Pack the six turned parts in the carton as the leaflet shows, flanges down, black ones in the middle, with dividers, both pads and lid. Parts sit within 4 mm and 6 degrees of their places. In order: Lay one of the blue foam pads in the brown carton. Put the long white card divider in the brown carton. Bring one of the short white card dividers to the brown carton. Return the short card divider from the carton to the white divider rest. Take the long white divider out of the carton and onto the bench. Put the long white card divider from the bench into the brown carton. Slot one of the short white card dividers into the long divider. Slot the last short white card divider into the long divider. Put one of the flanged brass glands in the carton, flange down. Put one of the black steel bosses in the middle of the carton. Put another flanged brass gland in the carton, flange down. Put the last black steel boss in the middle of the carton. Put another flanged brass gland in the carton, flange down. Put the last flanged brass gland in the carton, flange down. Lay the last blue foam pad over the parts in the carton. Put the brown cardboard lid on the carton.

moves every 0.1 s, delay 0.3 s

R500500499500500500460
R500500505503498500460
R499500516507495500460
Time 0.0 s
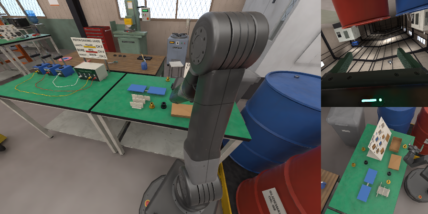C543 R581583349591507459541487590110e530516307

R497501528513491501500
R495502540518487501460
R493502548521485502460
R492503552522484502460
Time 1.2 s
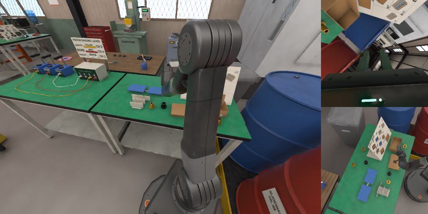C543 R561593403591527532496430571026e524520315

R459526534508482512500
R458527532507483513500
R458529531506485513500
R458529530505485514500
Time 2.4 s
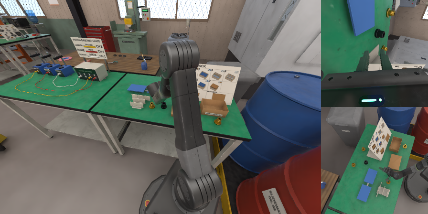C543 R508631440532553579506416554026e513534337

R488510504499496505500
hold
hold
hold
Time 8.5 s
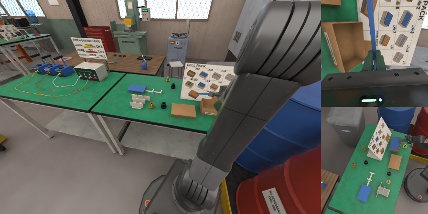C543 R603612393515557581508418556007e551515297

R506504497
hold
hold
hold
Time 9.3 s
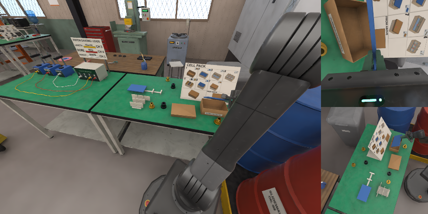C543 R610616389511562578516422560007e558517299

hold
hold
R498502498499502500500
R496505497498503499500
R497508499
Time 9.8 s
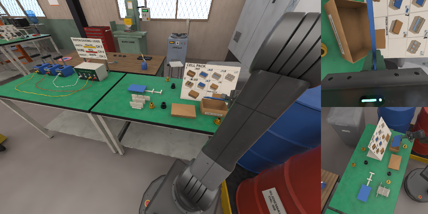C543 R610616390511562578516422560007e558517299

R499511501
R501511502
R501509502500500498500
R500509502500500497500
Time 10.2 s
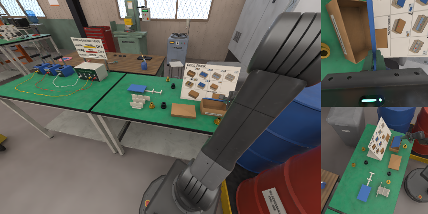C543 R609620389514563576516423561007e558517301

R498510502499501496500
R499513503
R499516504
R500518504
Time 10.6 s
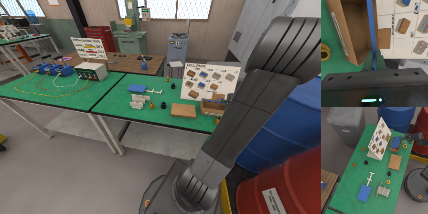C543 R609625391517563576513422562007e559518305

R500517504
R500516503
R500513502
R500507501
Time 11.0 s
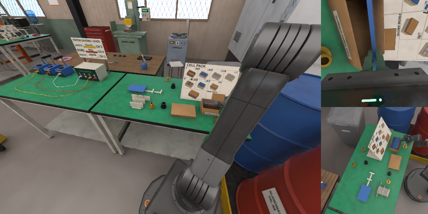C543 R610632392517563576513423562007e561521312

hold
hold
hold
hold
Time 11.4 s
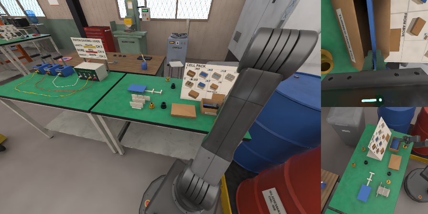C543 R610636393517563576513422562007e563523315

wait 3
R500501499500500500515
R500501499500500500507
hold
R499500499499500500500
hold
hold
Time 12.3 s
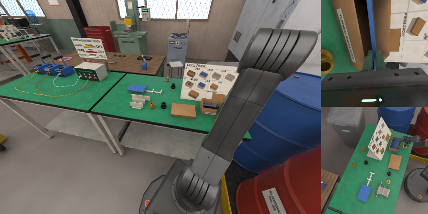C543 R610636393517563576513422561008e563523315

R500499500
hold
hold
hold
R498495494
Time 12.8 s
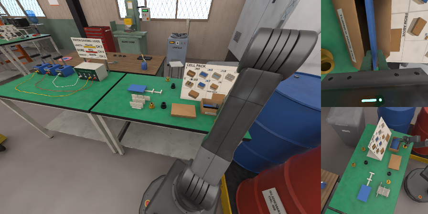C543 R610636393517563575513423562014e563523315

R497490489
R496487487
R496485488
R498480490
R499475493
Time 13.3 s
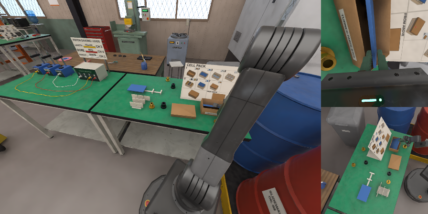C543 R609633390517563575513423562014e561521311

R498478496
R499485497
R500492499
hold
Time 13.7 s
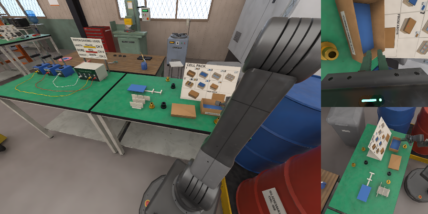C543 R608624387517563575513423562014e557517302

hold
hold
R489500503499499500500
R478500507497499499510
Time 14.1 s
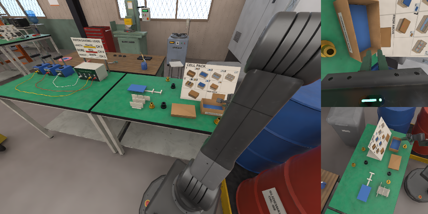C543 R608622386517563575513423562014e556516300

R465500511495499498500
R456500514494498498500
R452500516494498498500
R451501516493498498500
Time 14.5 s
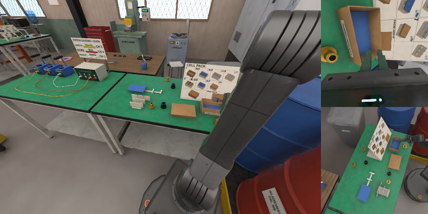C543 R599622390517566573511425565014e551516300

R450501516493498498500
R451501516494498498500
R451502517494498499500
R450502516493498499500
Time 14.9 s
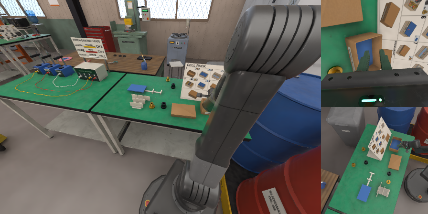C543 R578622397518573566507432573024e543515300

R450502516492499500500
R450501516493499500500
R451501516493500500500
R451501515493501500500
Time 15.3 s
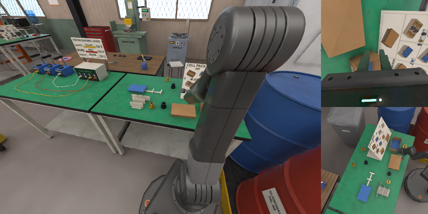C543 R556623404518579559504440580024e535515304

R451501516493501501500
R451501516493501502500
R452501515492502503500
R452500515492502503500
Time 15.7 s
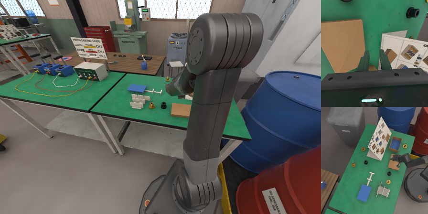C543 R532624412519586548505450586024e527518310

R451500515492502503500
R451500515492503503500
R451501515492503504500
R451501515491502505500
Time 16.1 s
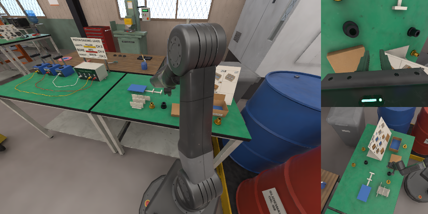C543 R512624418517591538510460591024e517523319

R451503515491502506500
R451506515491502506500
R452510514490502506500
R453513514489501506500
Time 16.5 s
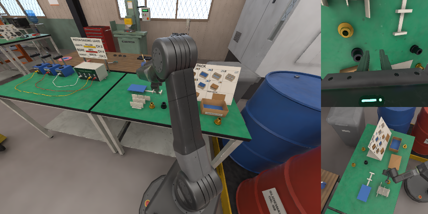C543 R490625425512596525516474595024e507531330

R457516513489500506500
R462518510490500505500
R472515507493500504500
R483509504495500503500
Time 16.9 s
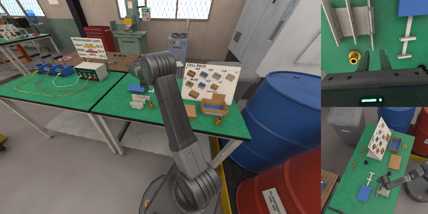C543 R467632432503600506519493598024e496546343

R493503501
R498501500
hold
hold
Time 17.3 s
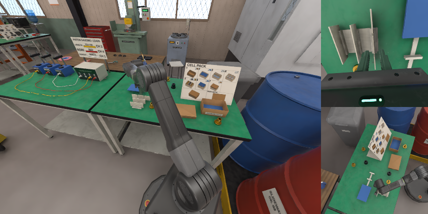C543 R461636434500600500519500598024e492555349

hold
hold
R501498499
R502498499
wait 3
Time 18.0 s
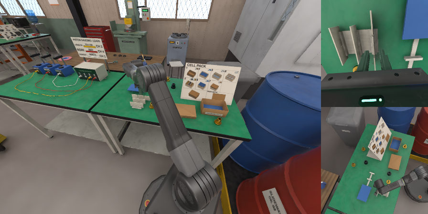C543 R460636434500600500519500598024e492555349

R499505497500501500500
R499512496
R499515497500501500500
R500514499
R500512499
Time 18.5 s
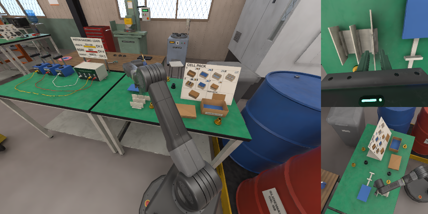C543 R460637434500600500520500598024e491555349

R501509499
R501505499
R500501499
hold
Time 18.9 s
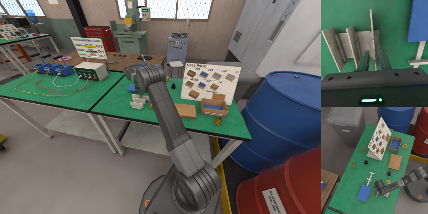C543 R460644433500600500521500598024e491557350

R500499499500500500476
hold
R501499499
hold
hold
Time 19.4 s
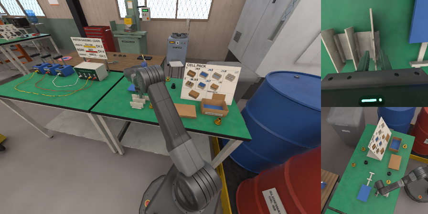C543 R460645433500600500521500598024e490557350

hold
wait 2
R500488499
R501476499
R506465497
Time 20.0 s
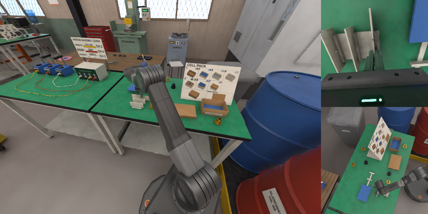C543 R460644433500600500521500598002e491557350

R515462495
R530467492500498500500
R543476489500497499500
R550484488499497498500
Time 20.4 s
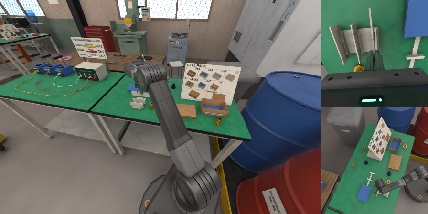C543 R465630432500600500520500598002e494552347

R552488487
R553492487498498499500
R553494486498498498500
R553497487498499498500
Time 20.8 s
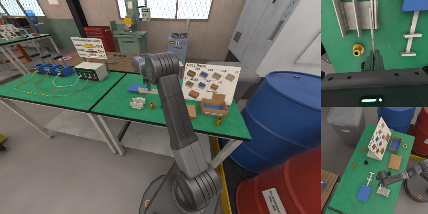C543 R487623427502600499516501599002e505540342

R553498487
R553498486499499499500
R552497486499499499500
R552498487499500499500
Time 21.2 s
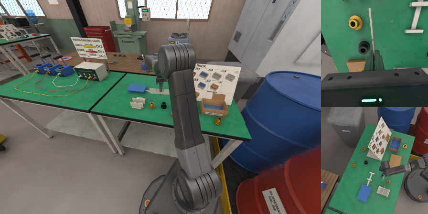C543 R507622422503600496515503599002e516534337

R553498487
R553498487500501499500
R552498486
R552498487
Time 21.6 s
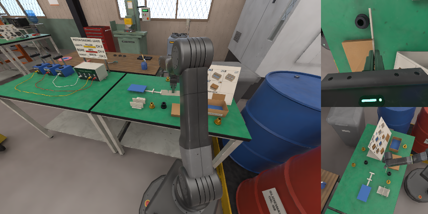C543 R533622416504600495514504599002e526529334

R552497487501501499500
R552498487501502499500
R552498487501502499500
R553499487502501499500
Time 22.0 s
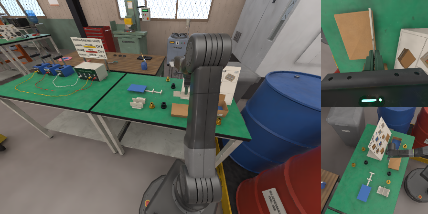C543 R554621412504600496516504599002e535527330

R553500487502501499500
R552501487501501499500
R552503487501502498500
R549506488
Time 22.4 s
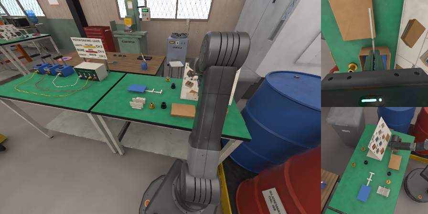C543 R577621407505600498518501598002e544526328

R543508488
R532507491
R521505494500501499500
R510502497
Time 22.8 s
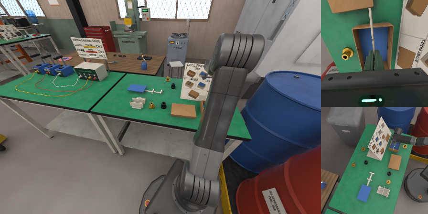C543 R600624401506600499520500598002e553528329

hold
hold
hold
hold
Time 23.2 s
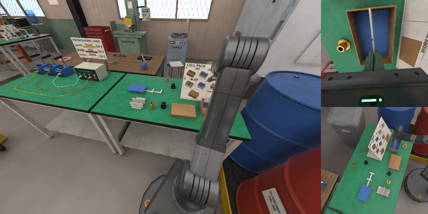C543 R604626401507600498520500598002e556529330

hold
R499499499
R498499499
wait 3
R500504499
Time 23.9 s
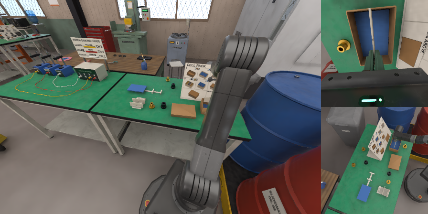C543 R603626401507600498520500598002e555529330

R500508499
R499509499
R498508499
R499509499501500501500
R500510499501500503500
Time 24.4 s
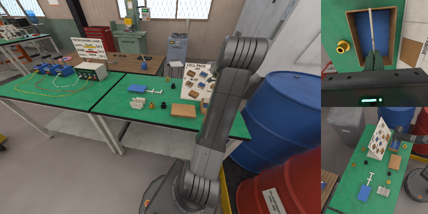C543 R604628401507600498520500598002e556529331

R501510499501500504500
R501510499501500504500
R501512499
R501514499501500502500
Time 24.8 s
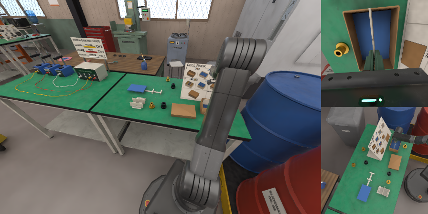C543 R603632401504600499520500598002e557531332

R500515499
R500513499500500500500
R499510499
R499508499
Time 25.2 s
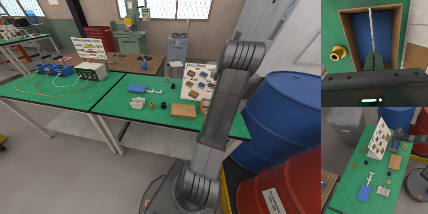C543 R604638401500600500520500598002e559533334

hold
R500501499
hold
hold
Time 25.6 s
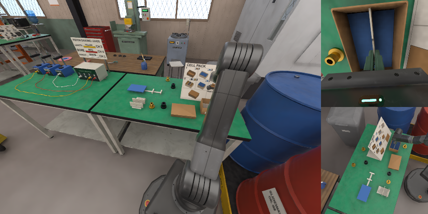C543 R604643401500600500520500598002e560534336

R500500499500500500514
hold
hold
hold
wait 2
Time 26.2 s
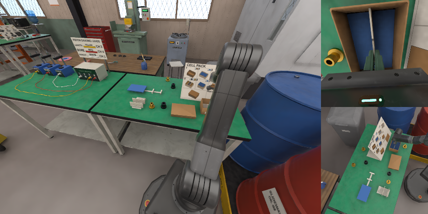C543 R604643401500600500520500598014e560534336

R500488499
R500477499
R499468499
R494466500500500500508
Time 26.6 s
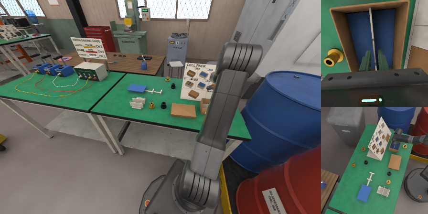C543 R604641400500600500520500598016e560534335

R476475503501499502500
R457489505501499503500
R448497507501499503500
R446498508502499504500
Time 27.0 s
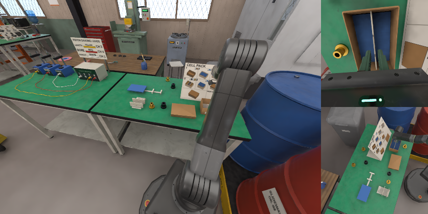C543 R601630401500600500520500598016e556529330

R446499507502499505500
R446499507501499504500
R446499507501499504500
R447499508502498504500
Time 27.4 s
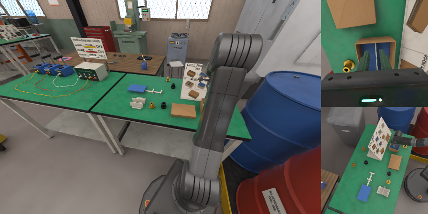C543 R579628404495600503518498598024e547526328

R447499507502498505500
R446499507502499505500
R446499507502499505500
R447499507502499504500
